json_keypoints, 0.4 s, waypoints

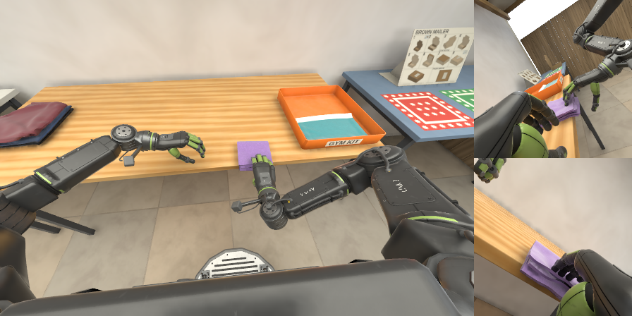R 438 -108 -4, 62 1 -79, 78 -4 62, 79, tips 15 -1 124, 21 93 125, 4 94 125, -13 94 122, -28 95 107. L 463 108 76, -7 -55 -83, -18 83 -53, 31, tips 15 -24 124, 21 -70 126, 4 -70 125, -13 -70 122, -28 -72 109. Base. Head -5 52. Camera 97 -6 527, 61 -6 -79, -9 -100 0
{"right": {"points": [363.6, -109.1, 90.3, 398.9, -105.7, -34.6, 476.9, -109.5, 26.8], "thumb": [14.6, -0.8, 124.4], "index": [20.9, 93.5, 125.2], "middle": [4.0, 93.7, 124.8], "ring": [-12.5, 94.0, 121.6], "little": [-27.7, 95.2, 106.8]}, "left": {"points": [472.3, 173.9, 176.5, 458.8, 129.5, 63.0, 468.0, 87.2, 89.8], "thumb": [14.7, -24.0, 124.3], "index": [21.0, -69.8, 125.5], "middle": [4.0, -70.0, 125.3], "ring": [-12.6, -70.4, 121.7], "little": [-27.7, -72.2, 109.0]}, "base": [0.0, 0.0, 0.000], "head": [-0.089, 0.906]}

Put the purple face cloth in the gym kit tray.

{"right": {"points": [364.0, -108.8, 87.7, 405.8, -106.0, -33.6, 475.6, -109.3, 24.5], "thumb": [14.8, 8.0, 125.5], "index": [21.0, 87.9, 126.4], "middle": [4.4, 90.9, 125.4], "ring": [-12.5, 86.7, 121.6], "little": [-27.7, 89.4, 109.3]}, "left": {"points": [472.4, 174.0, 176.5, 458.9, 129.7, 62.9, 468.1, 87.3, 89.9], "thumb": [14.8, -23.7, 124.3], "index": [21.0, -69.3, 125.5], "middle": [4.0, -70.1, 125.3], "ring": [-12.5, -70.0, 121.6], "little": [-27.6, -71.9, 109.0]}, "base": [-0.1, 0.0, 0.000]}
